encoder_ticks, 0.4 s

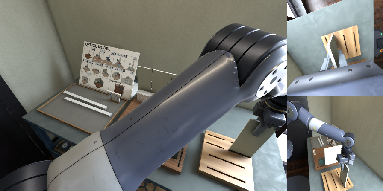R joints 41 69 38 0 73 52, 545 -421 198, 0 0 -100, -100 5 0, 22. Torso joints 595. Base. Camera 62 -156 660, 71 28 -65, 37 -93 1
2515,2831,2483,2050,2878,2635,22,595,0,0,2048

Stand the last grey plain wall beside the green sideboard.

2514,2831,2483,2049,2879,2636,14,595,0,0,2048
